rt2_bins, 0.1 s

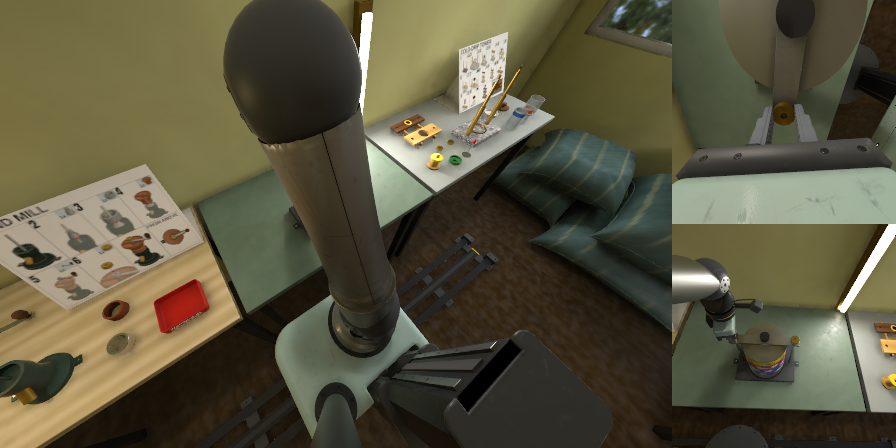R 455 -62 234, 0 0 -100, -98 -19 0, 27. Camera -10 111 731, 45 -31 -84, -57 -82 0

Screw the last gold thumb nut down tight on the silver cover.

0 128 128 128 128 128 86 255
